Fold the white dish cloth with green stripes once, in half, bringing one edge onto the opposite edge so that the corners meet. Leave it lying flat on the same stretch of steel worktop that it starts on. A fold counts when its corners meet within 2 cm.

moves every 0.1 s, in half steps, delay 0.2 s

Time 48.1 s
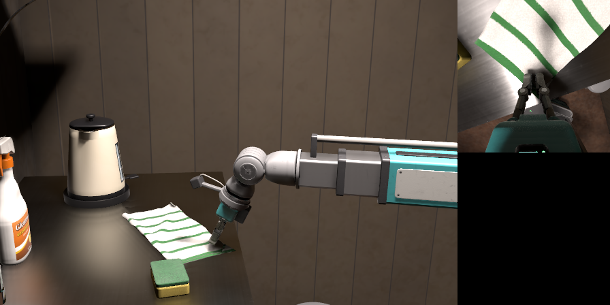C518 R492644525461591510526500596005e536599514

R504514507494490479500
R503514505496494476500
R506510500496498478500
R512506497496500485500
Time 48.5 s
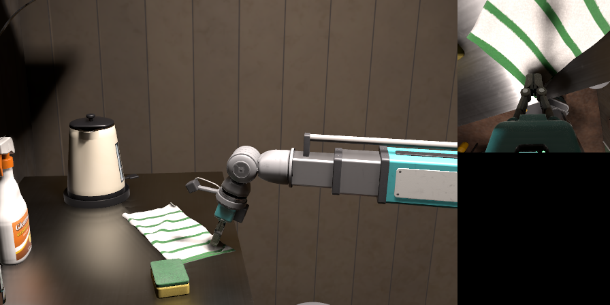C518 R493646526470595506522500597000e533599517

R518504497498500492500
R524502496
R521500494
R517500495
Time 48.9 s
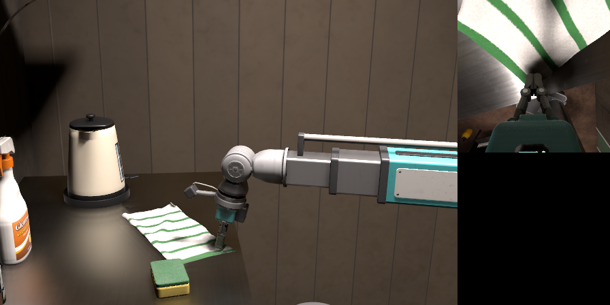C518 R496647525480598504522500598000e530599517

R514500496499500496500
R508502498498500492500
R502504499497500488500
R500502500497500488500
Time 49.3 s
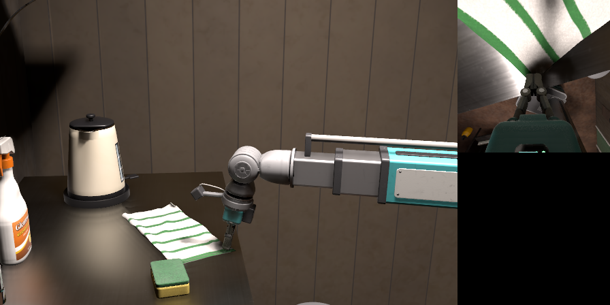C518 R500647524481598504522500598000e533599517

R500502500497500490500
hold
hold
hold
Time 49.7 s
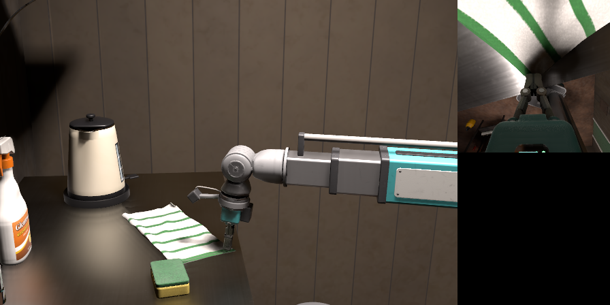C518 R500648524489599502522500598000e530599517

hold
hold
R498502501500500494500
R498502501498500486500
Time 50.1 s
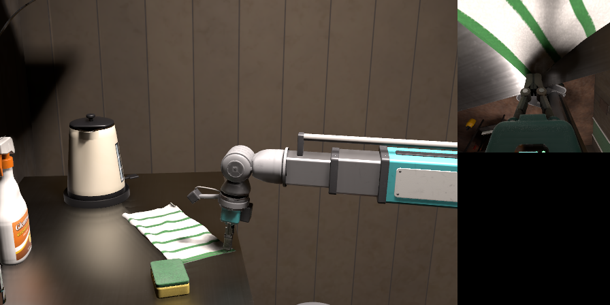C518 R500648524489599502522500598000e530599517

R498502501496500486500
R498502501497500488500
hold
hold
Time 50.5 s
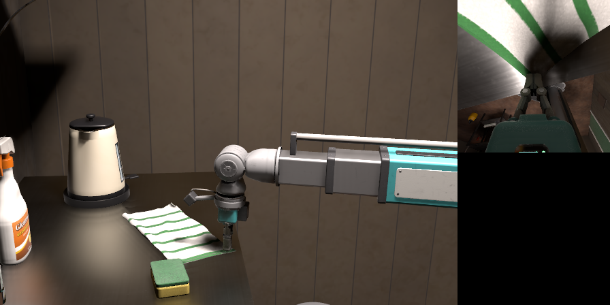C518 R500648524497600501522500598000e526599518

hold
hold
hold
hold
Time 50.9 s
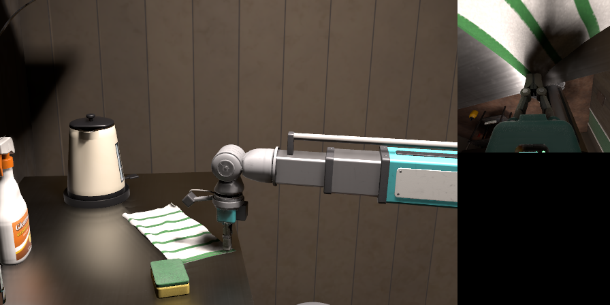C518 R500648524499600500522500598000e524599518

hold
R500500500503500510500
R502498499504500522500
R502496499506500529500
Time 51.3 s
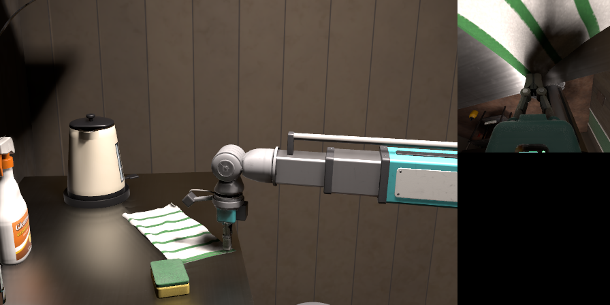C518 R500648524498600501522500598000e524599518

R502490499507500533500
R502484499507500535500
R498480501508500537500
R490480503509500533500
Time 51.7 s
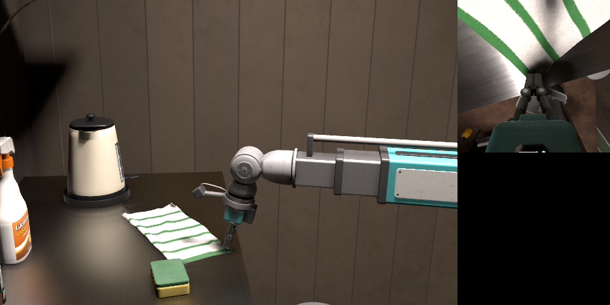C518 R500646524476597505522500598000e534599516

R486480504507500527500
R488488503502500516500
hold
R500500500501500502500
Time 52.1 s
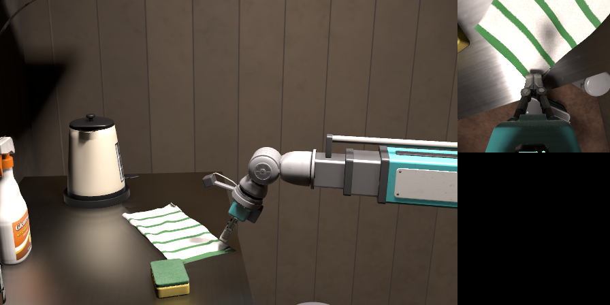C518 R498642525455589510522500598000e544599514

hold
hold
R485494514513490503500
R469490533526478503500
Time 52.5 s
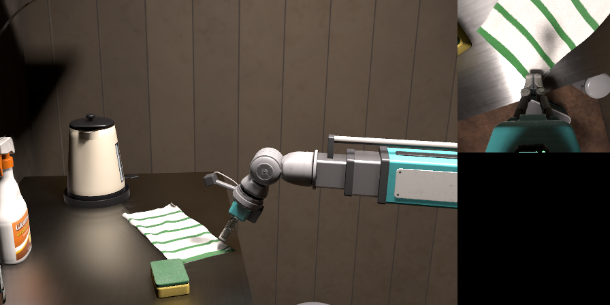C518 R498642525454588510522500598000e545599514

R457488549535466501500
R450486559545460498500
R445488564550458493500
R445492566548458487500
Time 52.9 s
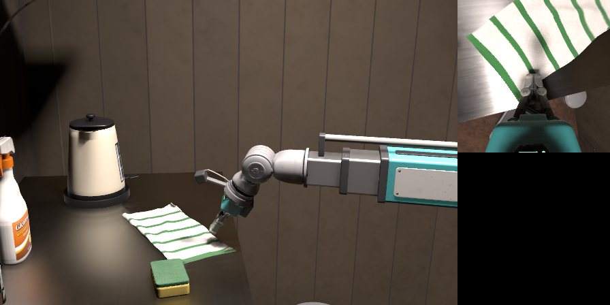C518 R491640533450585519503480598000e541599517

R444496569546460479500
R448500568544464472500
R452504567542468464500
R455506564540472456500
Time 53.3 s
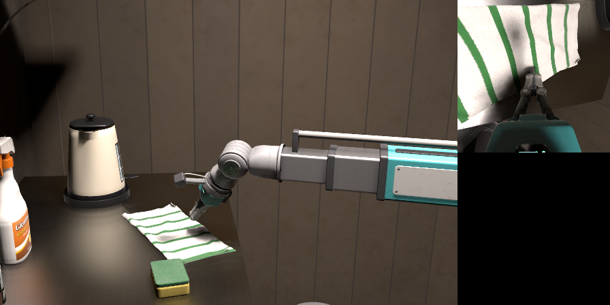C518 R479639548452582533469450581000e528599524

R458504561537476451500
R460502558531480446500
R464502559524480442500
R465502555514480443500
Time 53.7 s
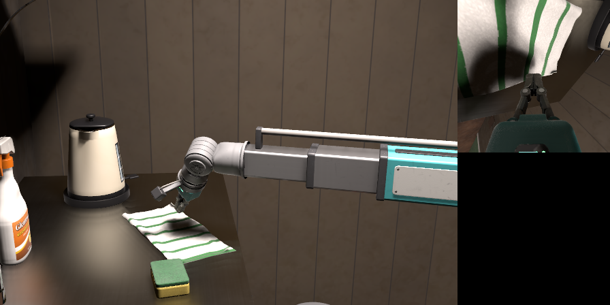C518 R469640562473583548436447555000e509599531

R468508550497480443500
R474514542484480446500
R482516527478486458500
R491512513478494471500
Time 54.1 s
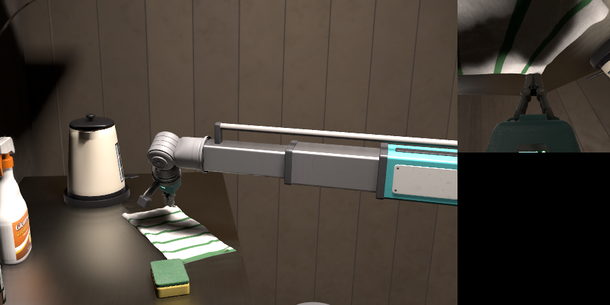C518 R462641574502587550411479541000e487599540

R495506505486498485500
hold
hold
R501508502489500505500
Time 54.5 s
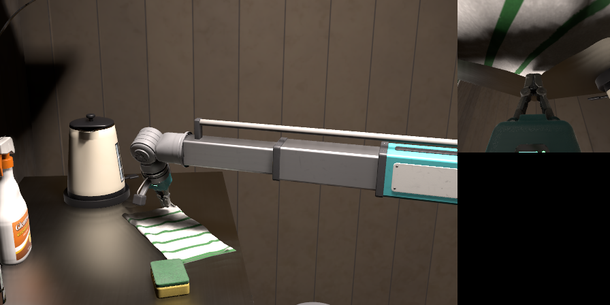C518 R460643577516591539407500537000e476599549

R502516506478500510500
R503516510474502511500
R503512512478500510500
R507508517485500506500
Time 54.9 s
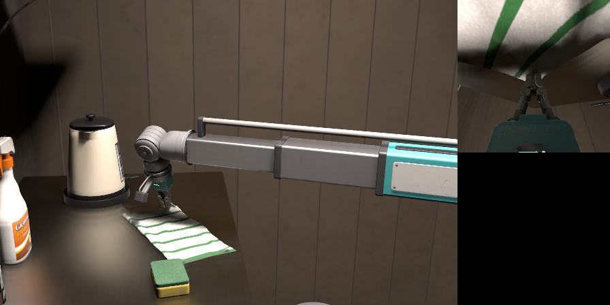C518 R460645578511595529407500537000e477599553

R509504518492500502500
R508502521496500501500
R508500521
R507500517498500501500
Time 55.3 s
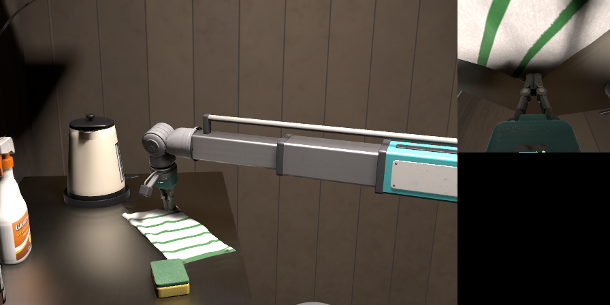C518 R461647581508598519407500537000e480599561

R505500511494500502500
R504502507491500505500
R503504503487500506500
R501504502485500506500
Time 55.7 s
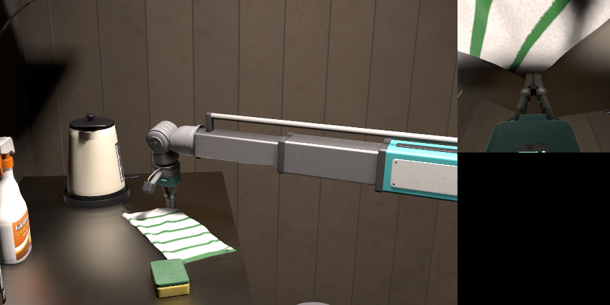C518 R463647584507599516407500537000e482599566

R499502502485500506500
R501502502487500506500
R501502502491500505500
R500502500494500502500
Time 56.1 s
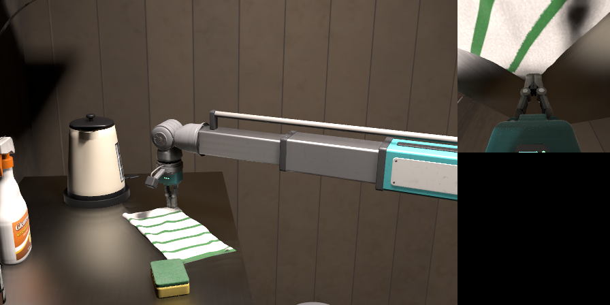C518 R463648585502600505407500537000e484599571

hold
hold
hold
hold
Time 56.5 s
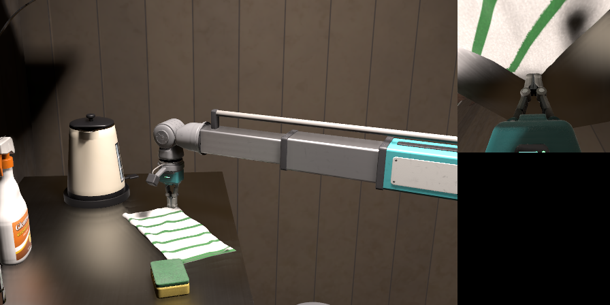C518 R463648585501600501407500537000e485599573

hold
hold
hold
hold
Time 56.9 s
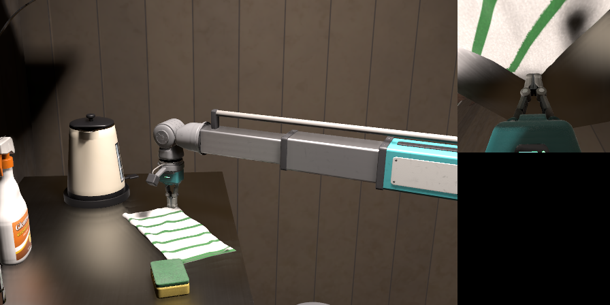C518 R463648585501600501407500537000e485599573

hold
hold
hold
hold
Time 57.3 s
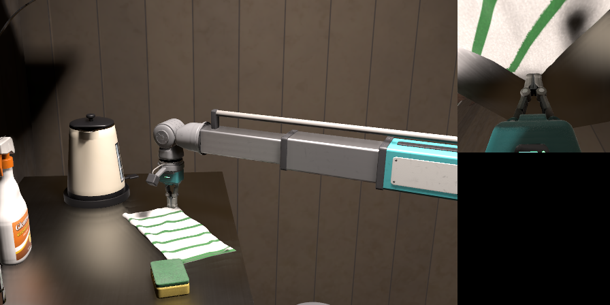C518 R463648585501600501407500537000e485599573

hold
hold
R500500500507500512500
R502498499515500525510
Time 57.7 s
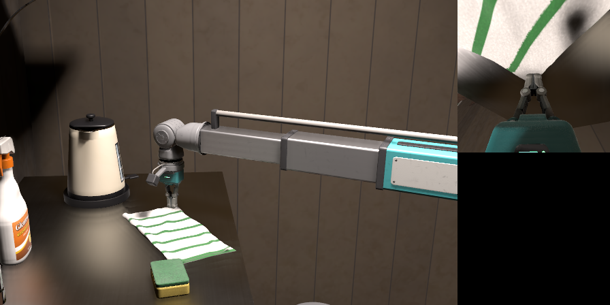C518 R463648585501600501407500537000e485599573

R506492498520502536506
R508482498525502545516
R517470502527506549500
R526464505525512547530
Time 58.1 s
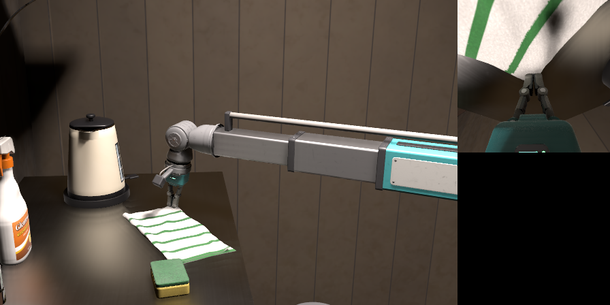C518 R464647585480597512410477537002e493599568

R538464511519512540500
R547466514515510533537
R553468521512510530500
R562466525510508530536
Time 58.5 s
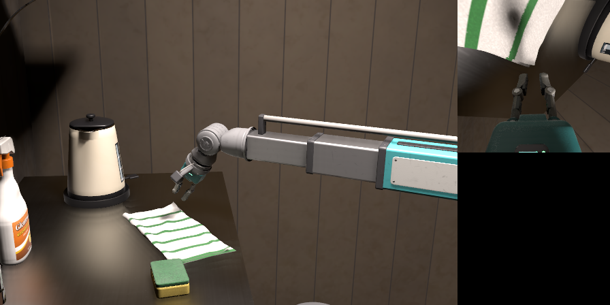C518 R470640587453583530425445536024e513599561

R574462528511508532500
R579460531513508532525
R567466528509506525500
R549478520506504515500
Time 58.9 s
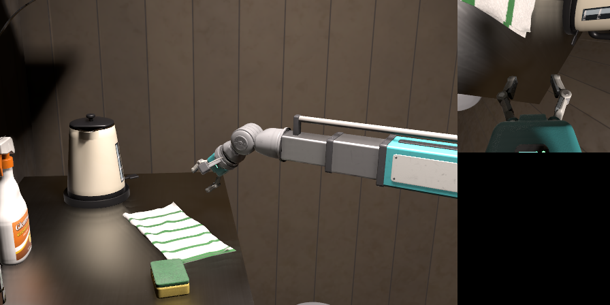C518 R485632592438567540443426536058e534599560

R525488510504502507500
hold
hold
hold
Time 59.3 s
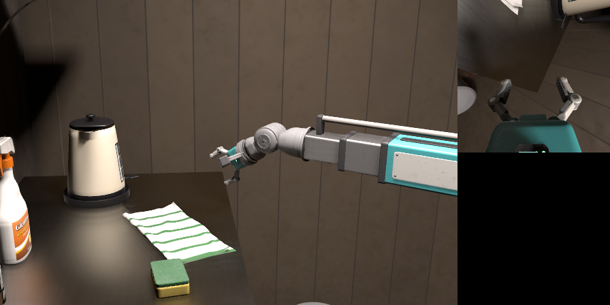C518 R494628596432559544451419534070e548599560

R494502493488508507493
R486504487474516513482
R478510481463524516500
R473512476455530516473
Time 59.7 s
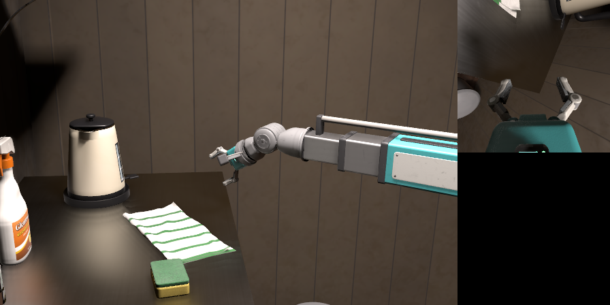C518 R493628595432560543456420541069e547599560

R468516473452534515500
R465516470452534513476
R461520471451534509500
R459520470450536507482
